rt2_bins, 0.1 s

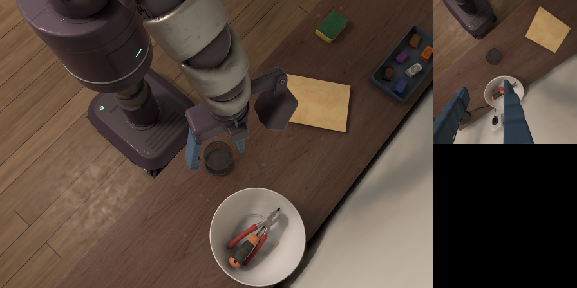R 583 -53 319, 17 2 -99, 45 89 9, 91. Camera 675 -233 1036, -17 20 -96, 75 66 1

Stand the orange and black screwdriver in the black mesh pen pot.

0 135 122 122 130 125 115 69
